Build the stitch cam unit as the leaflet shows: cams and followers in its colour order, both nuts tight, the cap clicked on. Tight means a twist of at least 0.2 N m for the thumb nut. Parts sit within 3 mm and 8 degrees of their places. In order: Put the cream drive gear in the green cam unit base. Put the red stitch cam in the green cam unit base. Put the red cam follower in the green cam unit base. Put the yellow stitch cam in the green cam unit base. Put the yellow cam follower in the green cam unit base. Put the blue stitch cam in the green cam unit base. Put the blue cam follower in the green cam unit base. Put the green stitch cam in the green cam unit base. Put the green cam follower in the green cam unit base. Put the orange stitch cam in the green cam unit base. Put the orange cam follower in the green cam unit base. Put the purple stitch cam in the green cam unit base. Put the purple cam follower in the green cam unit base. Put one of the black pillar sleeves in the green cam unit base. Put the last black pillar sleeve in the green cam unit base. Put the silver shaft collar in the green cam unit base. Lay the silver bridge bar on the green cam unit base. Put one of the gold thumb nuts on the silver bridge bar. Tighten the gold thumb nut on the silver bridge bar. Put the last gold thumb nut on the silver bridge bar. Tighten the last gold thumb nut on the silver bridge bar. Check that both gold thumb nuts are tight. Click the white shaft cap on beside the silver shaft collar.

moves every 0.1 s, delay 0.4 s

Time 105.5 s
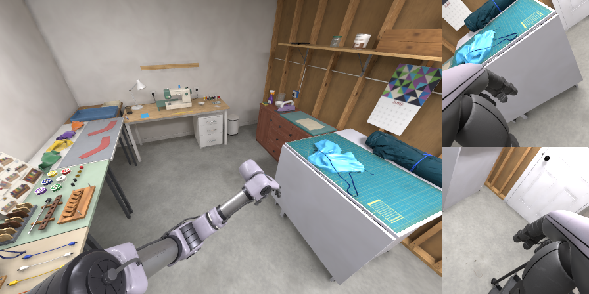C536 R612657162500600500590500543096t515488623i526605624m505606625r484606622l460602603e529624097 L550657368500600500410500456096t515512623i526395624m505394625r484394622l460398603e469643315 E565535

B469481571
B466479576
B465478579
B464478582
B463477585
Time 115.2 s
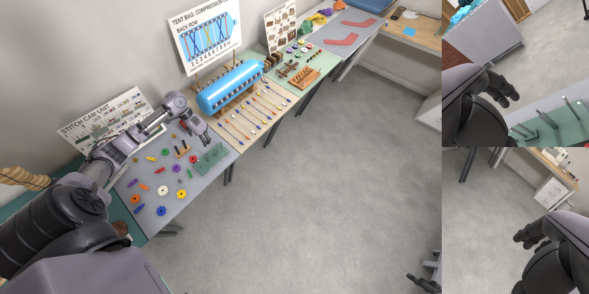C563 R631650206500600501571500571096t515488623i526605624m505606625r484606622l460602603e574616118 L476678350500600500417500555081t515501625i525405626m505405626r489460566l473463560e409629302 E545562

L468506469500506500500t500496500i500502500m500502500r500500499
L469507469500507500500t500502499i500499499m500499500r500500501l500500501
L469507469500507500500t500503500
L471507470499506500500t500502500
L470506469499506500500
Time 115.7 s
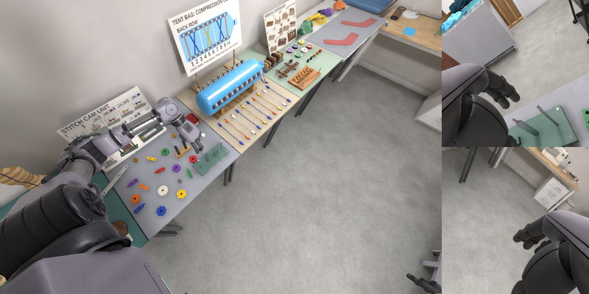C563 R631650206500600501571500571096t515488623i526605624m505606625r484606622l460602603e574616117 L464681339500600500421500562077t515499625i525407626m505407626r489460566l473463559e390615299 E545562

L472509471499506500500
L473514472500506500500t500502500
L475519472499506500500t500501500i500501501
L475520473499506500500t500496501i500504501m500502500r500500499l500500499
L475522472499506500500t500500499i500501500m500501500l500499500
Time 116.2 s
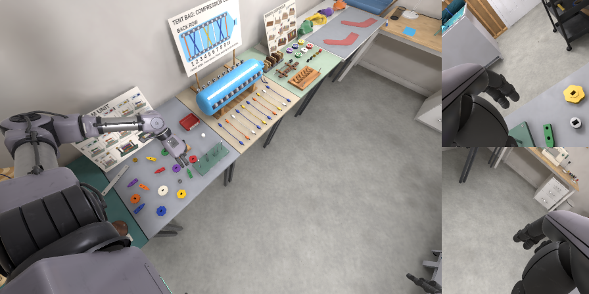C563 R631650206500600501571500571096t515488623i526605624m505606625r484606622l460602603e574616118 L450684324500600500428499569079t515500625i525406625m505406626r489460566l473463560e381590305 E545562

L474523474500506500500t500501500i500499500l500500501
L478521476500505500500t500493500i500502500m500505499r500500499l500500499
L483517481500504500500t500499500i500499500m500500499r500500501l500501500
L491510489500503500500t500496500i500502500m500502500r500501500
Lt500503499i500498499m500497500r500500501l500500501
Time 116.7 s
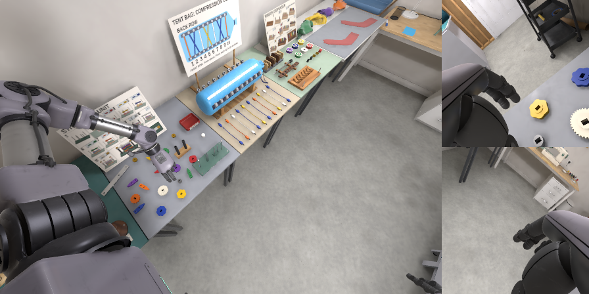C563 R631650206500600501571500571096t515488623i526605624m505606625r484606622l460602603e574616118 L437694310500600500436500577076t515499625i525409626m505407626r489460566l473462559e384578311 E545562

Li500499500
hold
L499500500m500500501
L498504499i500501500
L497510497t500499500i500499500m500501500
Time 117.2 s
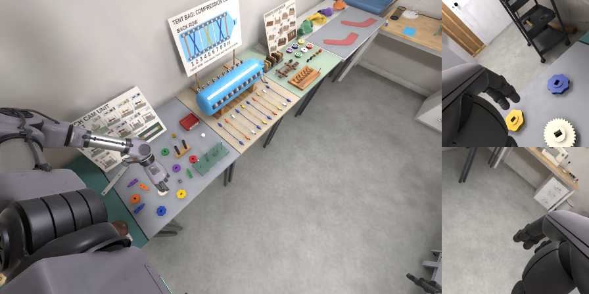C563 R631650206500600501571500571096t515488623i526605624m505606625r484606622l460602603e574616118 L430701302500600500441500580074t515497625i525408625m505408625r489460566l473463560e377587301 E545562

L495519494t500498501i500502500m500502500
L492527492501500501500t500495501i500501500r500500499l500500499
L492531491t500488500i500504500m500504499r500500497l500500498
L493529491t500499500i500501500m500502500r500501500l500500499
L495524495t500501500i500501500m500502500r500500501
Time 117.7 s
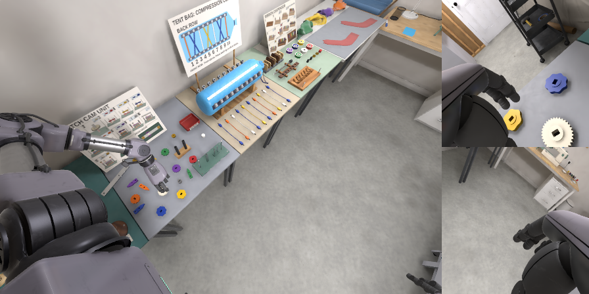C563 R631650206500600501571500571096t515488623i526605624m505606625r484606622l460602603e574616117 L429703301500600500441500581076t515499624i525407626m505408625r489460566l473463560e374595293 E545562

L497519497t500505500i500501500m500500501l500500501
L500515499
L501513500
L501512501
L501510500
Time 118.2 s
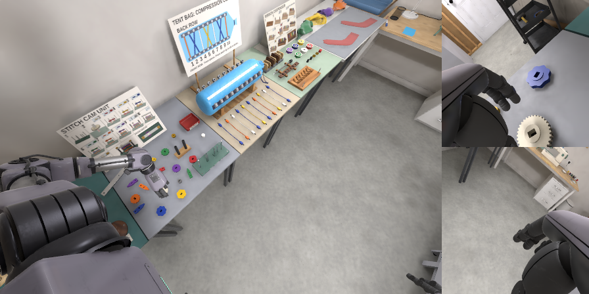C563 R631650206500600500571500571096t515488623i526605624m505606625r484606622l460602603e574616118 L425717298500600500441500581068t515494625i524410626m505411625r489460566l473462559e374614276 E545562

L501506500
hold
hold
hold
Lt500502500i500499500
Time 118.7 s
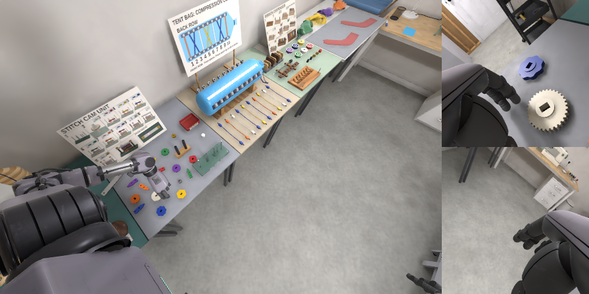C563 R631650206500600501571500571096t515488623i526605624m505606625r484606622l460602603e574616118 L426723297500600501441499581069t515495625i524411626m505411626r489460566l473462559e377622272 E545562

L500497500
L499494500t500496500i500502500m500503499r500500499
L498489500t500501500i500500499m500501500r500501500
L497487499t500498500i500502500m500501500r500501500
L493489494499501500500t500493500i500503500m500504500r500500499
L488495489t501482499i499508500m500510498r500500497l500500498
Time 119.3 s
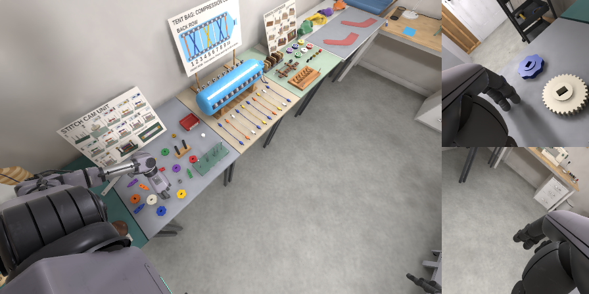C563 R631650206500600501571500571096t515488623i526605624m505606625r484606622l460602603e574616118 L426723297499600501441499581071t515497625i524410626m505411626r489460566l473462559e377621272 E545562

L485498484t500502500i500501500m500499500r500499500l500500501
L483500483t500506499i500498500m500496500l500500501
L483500483l500500501
L484501485m500498500r500500501
L486503487t500501500
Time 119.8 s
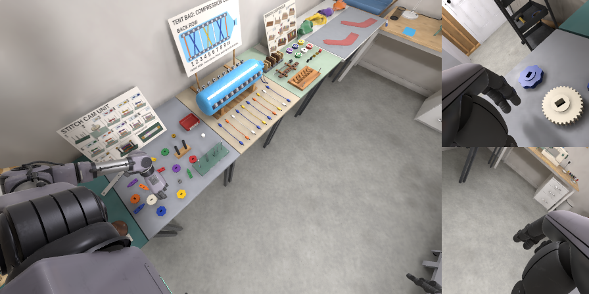C563 R631650206500600501571500571096t515488623i526605624m505606625r484606622l460602603e574616117 L423718295499600500441499581056t515487625i524415625m505417625r489460565l473462559e373613276 E545562

L488506489
L493508494
L498508497
L501508500
L500509500
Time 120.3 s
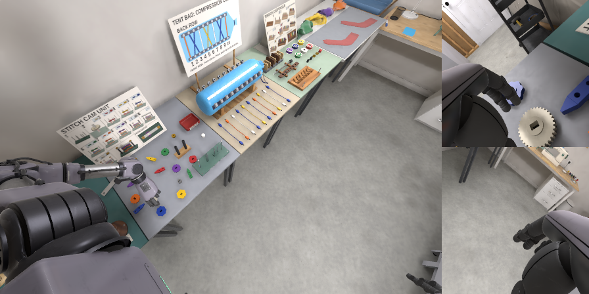C563 R631650206500600501571500571096t515488623i526605624m505606625r484606622l460602603e574616117 L415719287499600500441500581065t515494624i524413625m505413625r489460566l473463560e369606274 E545562

L500507501
L500505500
hold
hold
hold
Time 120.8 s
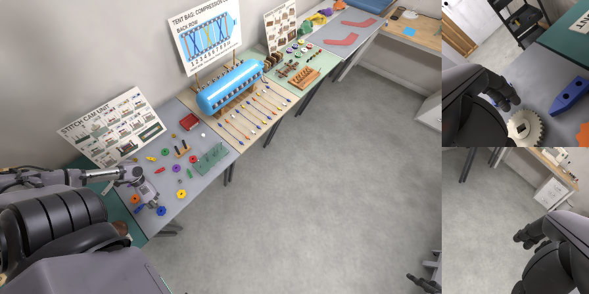C563 R631650206500600501571500571096t515488623i526605624m505606625r484606622l460602603e574616118 L413723286499600500441500581065t515494624i524413625m505413625r489460566l473463560e370611270 E545562

Lt500496500i500503500m500503501
Lt500494500i500505500m500505500
hold
Lt500495500i500505500m500505500
Lt500495500i500505500m500505500
Lt500495500m500505500
Lt500495500i500505500
